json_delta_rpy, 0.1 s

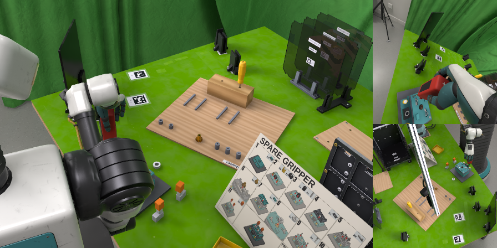R 504 -266 279, -2 0 -100, 95 -30 -1, 36, tips 14 22 124, 21 72 126, 4 74 126, -12 62 121, -28 67 109. Base. Camera -435 -99 1088, 69 -31 -66, -39 -92 3

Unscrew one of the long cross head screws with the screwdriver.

{"arm": {"position": {"x": 0.2, "y": -0.4, "z": -1.8}, "grip": 0.22}}
